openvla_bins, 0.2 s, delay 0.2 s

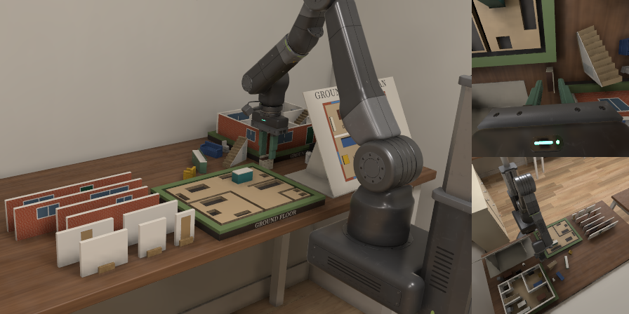R 94 -12 1797, -5 94 34, -66 -29 69, 31. Base. Camera 1460, 6 -94 -35

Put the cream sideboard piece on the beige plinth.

127 131 129 128 128 128 73 128 128 128
